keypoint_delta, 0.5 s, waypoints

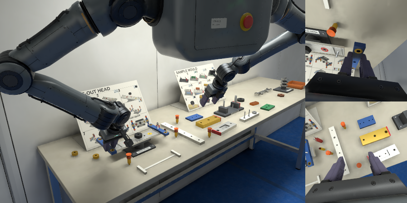R 281 423 1179, -24 85 47, 89 0 45, 66. L -194 497 878, -30 86 41, -81 0 -59, 23. Base. Camera 618, -1 33 94, 100 3 0

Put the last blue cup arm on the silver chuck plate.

R500500500500500500500500500 L533503575514500510478500485 B500500500
